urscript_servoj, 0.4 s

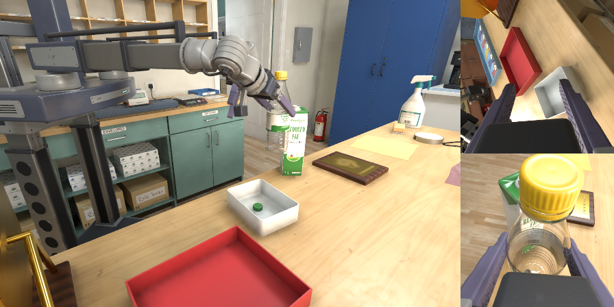R joints 23 159 161 52 -79 -81, 828 -303 243, 48 63 -61, 79 -61 0, 62. L joints -21 147 169 52 -81 -160, 685 -273 243, -14 -78 -61, -12 62 -77, 52. Torso joints 759. Camera 787 -987 398, -14 91 -39, 99 14 -2
servoj([0.4032, 0.159, 0.161, 0.9050, -1.3731, -1.4144]) # right
rq_move(58) # right
servoj([-0.3666, 0.147, 0.169, 0.9082, -1.4199, -2.8006]) # left
rq_move(89) # left
set_torso([0.759])

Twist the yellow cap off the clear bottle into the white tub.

servoj([0.4189, 0.154, 0.157, 0.8624, -1.3661, -1.4345]) # right
rq_move(75) # right
servoj([-0.3705, 0.148, 0.170, 0.9093, -1.4167, -2.7985]) # left
